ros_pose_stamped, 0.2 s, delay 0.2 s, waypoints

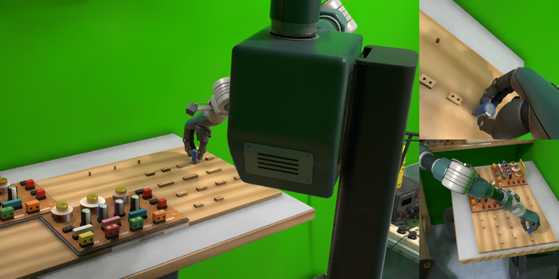R 414 -576 43, 0 0 -100, 85 -53 0, 14, tips 15 32 124, 24 61 125, 6 60 125, -10 40 63, -21 39 57. Base. Camera -150 931 705, 31 -88 -36, -94 -35 4
pose: {position: {x: 0.4143, y: -0.5758, z: 0.0425}, orientation: {x: 0.875, y: 0.484, z: 0.001, w: 0.002}}
gripper: {position: 0.0137}
thumb: {thumb_x: 0.0151, thumb_y: 0.0318, thumb_z: 0.1240}
index: {index_x: 0.0240, index_y: 0.0610, index_z: 0.1251}
middle: {middle_x: 0.0060, middle_y: 0.0601, middle_z: 0.1249}
ring: {ring_x: -0.0102, ring_y: 0.0401, ring_z: 0.0630}
little: {little_x: -0.0211, little_y: 0.0390, little_z: 0.0568}
base: {forward: 0.0000, left: 0.0000, turn_left: 0.000}

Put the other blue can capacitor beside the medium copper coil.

pose: {position: {x: 0.4150, y: -0.5777, z: 0.0445}, orientation: {x: 0.875, y: 0.484, z: 0.001, w: 0.002}}
gripper: {position: 0.0000}
thumb: {thumb_x: 0.0169, thumb_y: 0.0526, thumb_z: 0.1167}
index: {index_x: 0.0221, index_y: 0.0500, index_z: 0.1222}
middle: {middle_x: 0.0054, middle_y: 0.0509, middle_z: 0.1205}
ring: {ring_x: -0.0101, ring_y: 0.0406, ring_z: 0.0584}
little: {little_x: -0.0202, little_y: 0.0400, little_z: 0.0541}
base: {forward: -0.0001, left: -0.0001, turn_left: -0.001}
